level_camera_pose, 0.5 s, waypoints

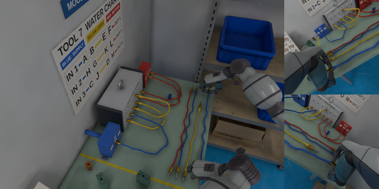R 402 936 892, 0 100 0, -95 0 32, 2, tips 24 41 132, 27 71 135, 9 56 78. L 249 937 366, 0 100 0, 95 0 -32, 3, tips 24 -40 133, 27 -71 135, 8 -56 79. Base. Camera 961, 0 73 68, 100 0 0
R601734473500600500405500532002t500500500i500500500m500500500 L562734342500600500595500468003t500500500i500500500m500500500 B500500500

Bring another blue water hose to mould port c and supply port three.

R600727472501600503405500532000t502514494i503486493m500500501 L563727342507600494591491460000t503486494i503514492m500500501
